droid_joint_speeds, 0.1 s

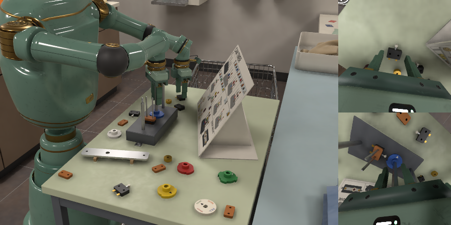R joints 94 9 -95 98 -127 103 18, 417 25 107, 0 0 -100, -63 78 0, 36. L joints 52 53 -54 109 103 -116 -58, 443 286 31, 0 0 -100, 60 -80 0, 57. Torso joints 309. Base. Camera 814 -1149 662, -26 86 -44, 96 29 0

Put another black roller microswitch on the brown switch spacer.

[0.07, 0.01, 0.04, 0.04, 0.05, 0.06, -0.01, 0.68, 0.00, 0.00, 0.00, 0.00, 0.00, 0.00, 0.00, 0.48, 0.000, 0.000, 0.000, 0.00]
